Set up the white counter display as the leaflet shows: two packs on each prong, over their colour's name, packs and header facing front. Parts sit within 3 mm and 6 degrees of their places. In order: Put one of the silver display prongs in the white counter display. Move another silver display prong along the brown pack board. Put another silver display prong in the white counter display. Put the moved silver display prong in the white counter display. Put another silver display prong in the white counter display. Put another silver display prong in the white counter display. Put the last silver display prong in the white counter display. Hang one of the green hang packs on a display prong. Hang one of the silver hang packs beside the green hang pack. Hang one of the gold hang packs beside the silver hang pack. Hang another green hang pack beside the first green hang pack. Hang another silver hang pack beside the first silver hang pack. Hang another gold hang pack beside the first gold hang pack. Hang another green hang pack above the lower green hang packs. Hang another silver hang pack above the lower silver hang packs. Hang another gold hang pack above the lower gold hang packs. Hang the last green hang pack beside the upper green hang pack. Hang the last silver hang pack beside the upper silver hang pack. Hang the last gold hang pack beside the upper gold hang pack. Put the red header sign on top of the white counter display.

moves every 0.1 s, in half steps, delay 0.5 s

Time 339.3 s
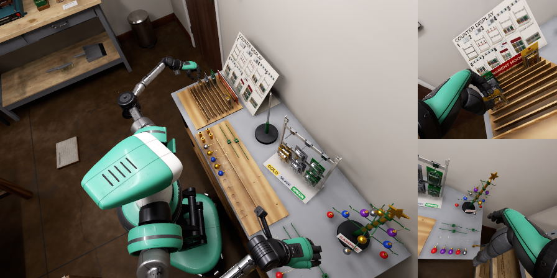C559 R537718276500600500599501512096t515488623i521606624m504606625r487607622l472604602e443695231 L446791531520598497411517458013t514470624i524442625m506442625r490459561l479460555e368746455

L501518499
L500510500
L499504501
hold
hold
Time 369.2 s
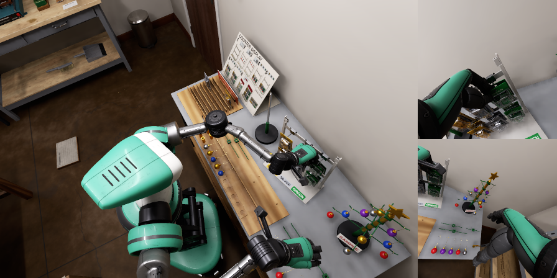C559 R537718276499600500599501512096t515488623i521606624m504606625r487607622l472604602e443695231 L575756364536593509425534443000t515459625i524447625m507448625r490457556l478458551e480736407

L503500503494506505500
L501500504497510503500
L500500503499508501500
hold
hold
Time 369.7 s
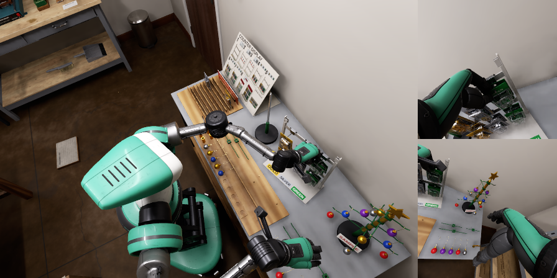C559 R537718276499600500599501512096t515488623i521606624m504606625r487607622l472604602e443695231 L577756365533594506424530443000t515459625i524447625m507448625r490457556l478458551e480736406

hold
Lt500505500i500501500m500501500l501500500
Lt500507501i500501500m500501500
Lt501508501i500500499m500500499
Lt501511502i500499500m500499500
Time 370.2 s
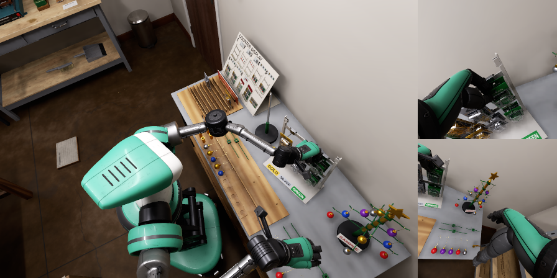C559 R537718276499600500599501512096t515488623i521606624m504606625r487607622l472604602e443695231 L578756366531595503420528446000t515459625i524447625m507448625r490457556l478458551e480736408

L500500500t499509500i500499500m500499500
Lt498507500
Lt497506499
Lt498508500
Lt498508499
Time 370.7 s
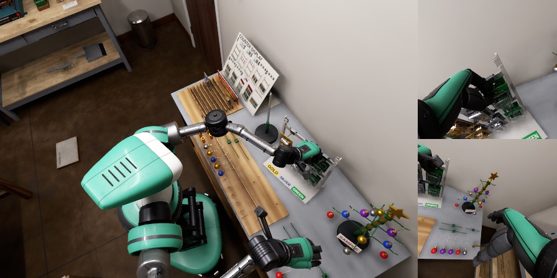C559 R537718276499600500599501512096t515488623i521606624m504606625r487607622l472604602e443695231 L578756366531595503421528446003t516466625i524447625m507449624r490457556l478458551e480736408

Lt498508499
Lt499508499
hold
Lt500502500
hold
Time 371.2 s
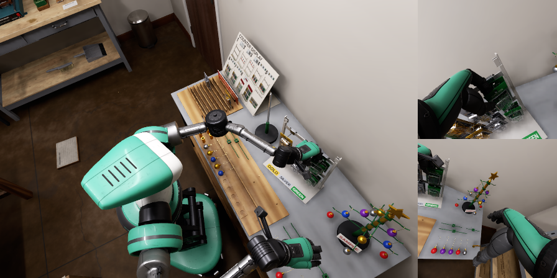C559 R537718276499600500599501512096t515488623i521606624m504606625r487607622l472604602e443695231 L578756366531595503421528446018t513480625i524447625m507448625r490457556l478458551e480736408

L500496500
L500488500
L499478499
L497468497e499478496
L496470498
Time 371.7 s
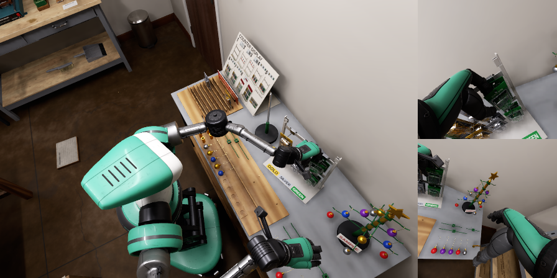C559 R537718276499600500599501512096t515488623i521606624m504606625r487607622l472604602e443695231 L578756366531595503421528446025t512488625i524447625m507448625r490457556l478458551e480736408

hold
hold
L500498500
hold
L499498499501500501500t503485500i500489501m500487501r500503507l500502506
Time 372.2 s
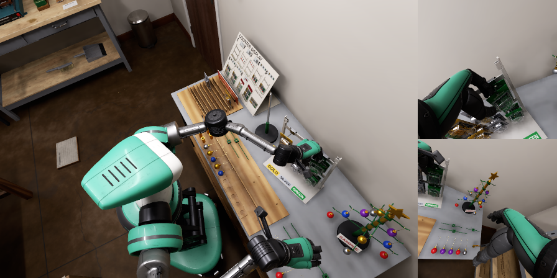C559 R537718276499600500599501512096t515488623i521606624m504606625r487607622l472604602e443695231 L577751366531595503421528446025t512487625i524447625m507448625r490457556l478458551e480733407

L499496496503498500500t503491500i500482501m500480501l501502506
L499494493506496497500t503499499i500480500m500479500
L499496487510494496500i500487500r500500502l500500502
L499502484513494496500r500500502l500500502
L499506482514492498500
